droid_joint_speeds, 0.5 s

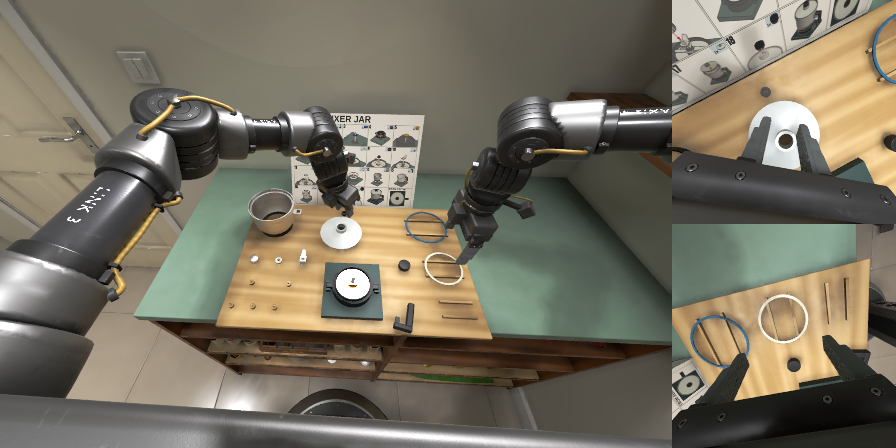R joints 108 36 -116 111 -71 8 72, 496 -266 144, 0 0 -100, -100 -1 0, 96. L joints 94 3 -109 71 -58 2 120, 634 7 97, 22 -19 -96, -64 -76 1, 34. Torso joints 809. Base. Camera 128 4 621, 65 3 -76, 5 -100 0

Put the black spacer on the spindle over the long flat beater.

[0.00, 0.00, 0.00, 0.00, 0.00, 0.00, 0.00, 0.13, -0.12, -0.07, -0.01, -0.33, 0.09, -0.07, 0.04, 0.69, 0.000, 0.000, 0.000, 0.000]
